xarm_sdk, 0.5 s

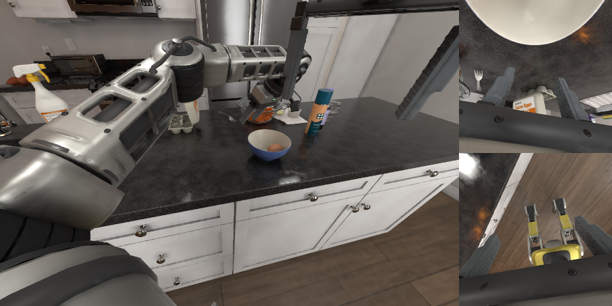R 339 36 298, 0 0 -100, 0 -100 0, 110. L 574 261 129, -3 53 -85, -97 18 15, 60. Camera 113 47 353, 67 43 -60, 54 -84 0
right.set_servo_cartesian([339.2, 36.1, 298.2, -180.0, 0.0, 0.0])
right.set_gripper_position(850)
left.set_servo_cartesian([574.3, 260.7, 128.5, 170.3, 30.5, -105.7])
left.set_gripper_position(461)

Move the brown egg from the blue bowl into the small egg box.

right.set_servo_cartesian([339.2, 36.2, 298.4, -179.9, 0.0, 0.0])
left.set_servo_cartesian([579.0, 157.2, 107.4, 179.7, 13.2, -72.8])
left.set_gripper_position(438)
